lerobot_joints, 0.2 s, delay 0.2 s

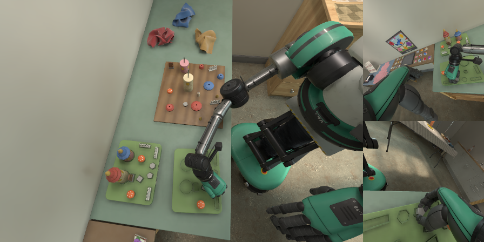R joints 70 6 -52 60 81 -87 -71, 539 52 40, 0 -1 -100, -38 92 -1, 14, tips 16 31 124, 24 61 125, 6 59 126, -10 43 56, -22 42 51. L joints 100 47 -45 123 75 -115 62, 438 153 361, 0 0 -100, -100 0 0, 96, tips 15 12 123, 21 -106 124, 4 -106 125, -13 -107 122, -28 -104 102. Torso joints 187. Base. Camera 655 30 797, -12 -37 -92, -92 39 -3
{"right_j1.pos": 70.4, "right_j2.pos": 6.2, "right_j3.pos": -52.4, "right_j4.pos": 60.2, "right_j5.pos": 80.9, "right_j6.pos": -87.4, "right_j7.pos": -70.7, "right_grip.pos": 15, "right_thumb_x.pos": 16.1, "right_thumb_y.pos": 31.0, "right_thumb_z.pos": 124.1, "right_index_x.pos": 24.2, "right_index_y.pos": 61.1, "right_index_z.pos": 125.5, "right_middle_x.pos": 6.2, "right_middle_y.pos": 58.9, "right_middle_z.pos": 125.6, "right_ring_x.pos": -10.4, "right_ring_y.pos": 42.8, "right_ring_z.pos": 55.9, "right_little_x.pos": -22.1, "right_little_y.pos": 41.8, "right_little_z.pos": 50.8, "left_j1.pos": 99.6, "left_j2.pos": 47.3, "left_j3.pos": -45.3, "left_j4.pos": 123.1, "left_j5.pos": 75.1, "left_j6.pos": -114.7, "left_j7.pos": 62.4, "left_grip.pos": 100, "left_thumb_x.pos": 15.1, "left_thumb_y.pos": 12.0, "left_thumb_z.pos": 123.1, "left_index_x.pos": 21.1, "left_index_y.pos": -105.7, "left_index_z.pos": 124.2, "left_middle_x.pos": 4.0, "left_middle_y.pos": -106.2, "left_middle_z.pos": 125.3, "left_ring_x.pos": -12.5, "left_ring_y.pos": -106.9, "left_ring_z.pos": 121.5, "left_little_x.pos": -28.1, "left_little_y.pos": -104.4, "left_little_z.pos": 102.2, "t1.pos": 186.5, "forward.pos": 0.0, "left.pos": 0.0, "turn_left.pos": 0.0}

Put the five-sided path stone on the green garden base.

{"right_j1.pos": 70.3, "right_j2.pos": 6.2, "right_j3.pos": -52.5, "right_j4.pos": 60.0, "right_j5.pos": 80.8, "right_j6.pos": -87.2, "right_j7.pos": -70.9, "right_grip.pos": 0, "right_thumb_x.pos": 16.4, "right_thumb_y.pos": 39.8, "right_thumb_z.pos": 122.1, "right_index_x.pos": 23.3, "right_index_y.pos": 56.8, "right_index_z.pos": 124.2, "right_middle_x.pos": 6.5, "right_middle_y.pos": 53.6, "right_middle_z.pos": 123.5, "right_ring_x.pos": -10.7, "right_ring_y.pos": 42.4, "right_ring_z.pos": 55.7, "right_little_x.pos": -21.4, "right_little_y.pos": 41.0, "right_little_z.pos": 51.5, "left_j1.pos": 99.6, "left_j2.pos": 47.2, "left_j3.pos": -45.3, "left_j4.pos": 123.0, "left_j5.pos": 75.0, "left_j6.pos": -114.7, "left_j7.pos": 62.4, "left_grip.pos": 100, "left_thumb_x.pos": 15.1, "left_thumb_y.pos": 12.0, "left_thumb_z.pos": 123.1, "left_index_x.pos": 21.1, "left_index_y.pos": -105.7, "left_index_z.pos": 124.2, "left_middle_x.pos": 4.0, "left_middle_y.pos": -106.2, "left_middle_z.pos": 125.3, "left_ring_x.pos": -12.5, "left_ring_y.pos": -106.9, "left_ring_z.pos": 121.5, "left_little_x.pos": -28.1, "left_little_y.pos": -104.4, "left_little_z.pos": 102.2, "t1.pos": 186.6, "forward.pos": 0.0, "left.pos": 0.0, "turn_left.pos": 0.0}
